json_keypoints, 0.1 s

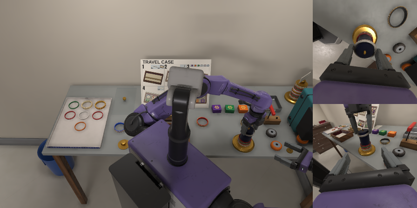R 583 -179 877, -8 98 -21, 100 8 0, 94. L 568 -3 888, 0 0 -100, 97 -26 0, 66. Base. Camera -271 -296 1858, 44 55 -71, 76 -65 -2
{"right": {"points": [592.9, -295.9, 901.7, 526.4, -183.6, 876.9, 640.0, -174.2, 876.9]}, "left": {"points": [567.6, -3.6, 1008.4, 609.0, -14.1, 888.3, 526.1, 8.1, 888.5]}, "base": [0.0, 0.0, 0.000]}

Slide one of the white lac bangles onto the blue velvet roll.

{"left": {"points": [567.0, -2.9, 992.1, 607.7, -13.3, 872.0, 526.1, 8.6, 872.2]}, "base": [0.1, 0.0, 0.000]}
